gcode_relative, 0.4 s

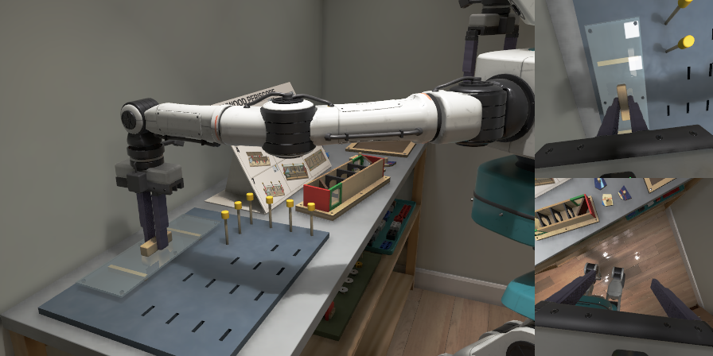R 336 -163 295, 0 0 -100, 0 -100 0, 128. L 409 698 43, 0 0 -100, -82 -58 0, 20. Base. Camera -464 907 483, 83 -45 -34, -48 -88 -2

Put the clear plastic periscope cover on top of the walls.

T2 G91 G1 X-1.8 Y-2.0 Z54.1 A0.0 B0.0 C0.0 S0.1
